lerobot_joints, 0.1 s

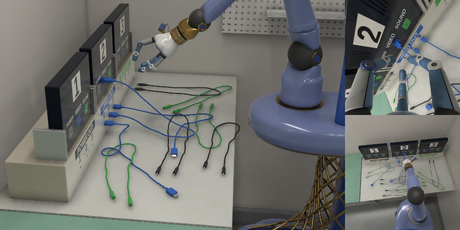R joints -41 14 -38 125 -20 -8 -151, 604 36 1038, 78 0 -63, -63 1 -78, 33, tips 0 -25 147, 21 12 146, -21 12 147. Torso joints 523. Base. Camera 303 1726 1645, 10 -90 -42, -99 -12 1
{"j1.pos": -40.6, "j2.pos": 14.2, "j3.pos": -38.3, "j4.pos": 125.4, "j5.pos": -20.1, "j6.pos": -8.3, "j7.pos": -150.9, "grip.pos": 23, "thumb_x.pos": 0.0, "thumb_y.pos": -24.9, "thumb_z.pos": 146.5, "index_x.pos": 21.3, "index_y.pos": 12.3, "index_z.pos": 146.5, "middle_x.pos": -20.8, "middle_y.pos": 12.1, "middle_z.pos": 146.7, "t1.pos": 523.5, "forward.pos": 0.0, "left.pos": 0.0, "turn_left.pos": 0.0}

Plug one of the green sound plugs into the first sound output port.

{"j1.pos": -50.3, "j2.pos": 10.9, "j3.pos": -47.2, "j4.pos": 128.3, "j5.pos": -16.6, "j6.pos": -6.5, "j7.pos": -155.0, "grip.pos": 24, "thumb_x.pos": 0.0, "thumb_y.pos": -24.9, "thumb_z.pos": 146.5, "index_x.pos": 21.9, "index_y.pos": 12.8, "index_z.pos": 146.7, "middle_x.pos": -21.3, "middle_y.pos": 12.5, "middle_z.pos": 147.0, "t1.pos": 523.4, "forward.pos": 0.0, "left.pos": 0.0, "turn_left.pos": 0.0}
